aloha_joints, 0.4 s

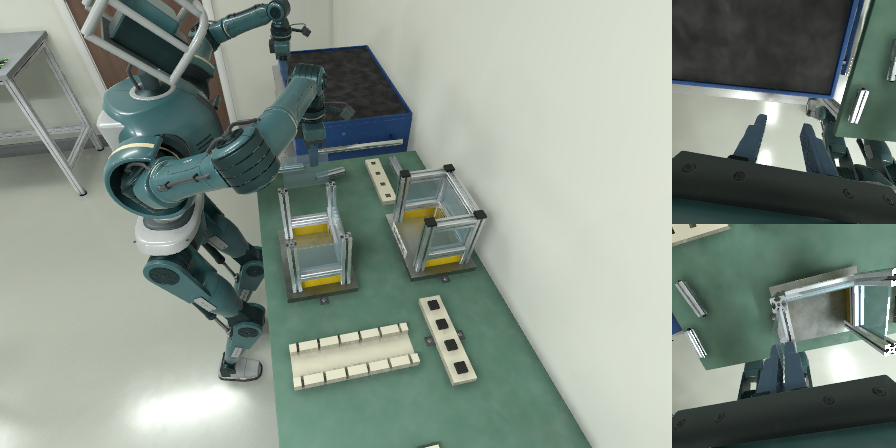R joints 124 30 -103 107 -61 87 66, 390 -87 287, 0 0 -100, 12 -99 0, 5. L joints 84 95 -62 113 99 -111 18, 312 467 261, 1 2 -100, -2 -100 -2, 43. Torso joints 434. Base. Camera 382 -852 857, 6 69 -73, 100 -8 0
[1.474, 1.659, -1.078, 1.968, 1.721, -1.931, 0.321, 0.39, 2.167, 0.529, -1.797, 1.867, -1.058, 1.511, 1.145, 0.04, 0.434, 0.000, 0.000, 0.000]

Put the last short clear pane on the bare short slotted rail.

[1.474, 1.659, -1.078, 1.969, 1.722, -1.931, 0.321, 0.39, 2.154, 0.530, -1.805, 1.879, -1.074, 1.494, 1.153, 0.00, 0.434, 0.000, 0.000, 0.000]
